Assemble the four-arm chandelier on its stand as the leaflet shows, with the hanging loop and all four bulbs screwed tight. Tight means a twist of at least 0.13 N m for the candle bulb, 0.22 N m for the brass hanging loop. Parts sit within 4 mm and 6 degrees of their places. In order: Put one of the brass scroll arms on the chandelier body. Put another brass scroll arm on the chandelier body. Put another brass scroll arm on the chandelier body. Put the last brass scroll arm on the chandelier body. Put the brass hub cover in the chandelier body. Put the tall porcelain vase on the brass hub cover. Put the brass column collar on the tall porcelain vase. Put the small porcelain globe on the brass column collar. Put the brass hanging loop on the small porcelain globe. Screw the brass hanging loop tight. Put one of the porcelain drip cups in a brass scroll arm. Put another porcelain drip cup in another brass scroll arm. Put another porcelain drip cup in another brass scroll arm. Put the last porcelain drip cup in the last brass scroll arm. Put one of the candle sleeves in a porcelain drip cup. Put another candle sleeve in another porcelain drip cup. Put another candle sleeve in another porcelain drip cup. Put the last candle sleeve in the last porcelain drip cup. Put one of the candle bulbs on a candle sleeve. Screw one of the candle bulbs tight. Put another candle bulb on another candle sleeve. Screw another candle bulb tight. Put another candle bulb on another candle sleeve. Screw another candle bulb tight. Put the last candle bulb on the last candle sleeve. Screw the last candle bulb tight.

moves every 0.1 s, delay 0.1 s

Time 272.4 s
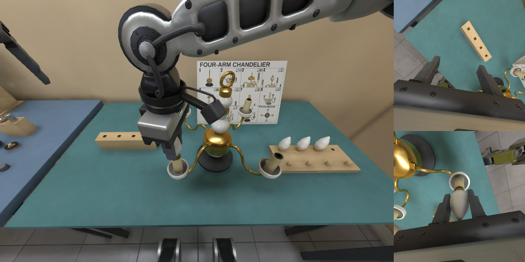C546 R487564296499600500467500405033e557492297 L411533311491597521577493564076e374512251 E500546

R499501501500557500500
R499501501500558500500
R499501501500558500500
R499501501500557500500
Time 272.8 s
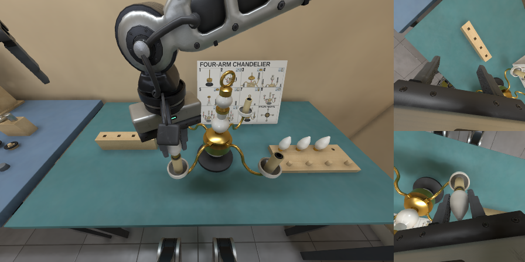C546 R486564296500600501406500465033e554484291 L411532311491597521577493564076e374512251 E500546

R500501501500557500500
R500501501501557500500e486481480
R500501501501557500500
R500501501500557500500
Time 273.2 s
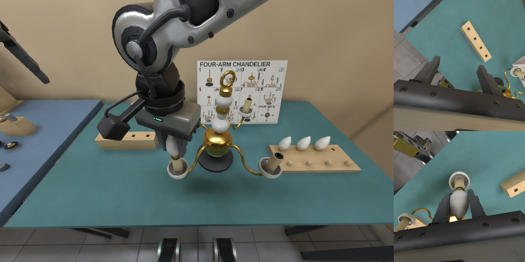C546 R486564296500600501413500549033e550476284 L411532311491597521577493564076e374512251 E500546

R500501501500557500500
R500501501500557500500
R500501501500557500500
R500501501501553499500
